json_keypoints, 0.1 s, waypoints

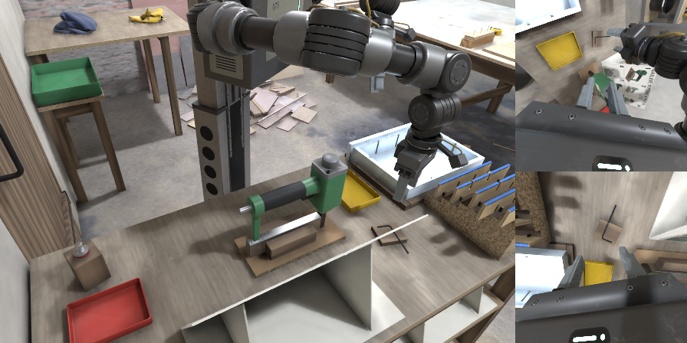R 596 -224 146, 0 0 -100, -19 -98 0, 64. L 451 -110 325, 30 -50 -81, 41 -70 58, 26. Base. Camera 635 -946 687, -42 67 -61, 84 54 1
{"right": {"points": [596.7, -223.7, 266.3, 604.3, -183.0, 146.1, 588.0, -265.1, 146.4]}, "left": {"points": [416.0, -50.3, 423.0, 460.7, -126.5, 338.7, 442.1, -94.3, 312.1]}, "base": [0.0, 0.0, 0.000]}

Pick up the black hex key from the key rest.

{"right": {"points": [610.5, -243.6, 242.0, 631.5, -207.0, 122.2, 590.0, -279.7, 121.9]}, "left": {"points": [416.7, -49.2, 422.9, 461.4, -125.5, 338.6, 442.7, -93.4, 312.0]}}
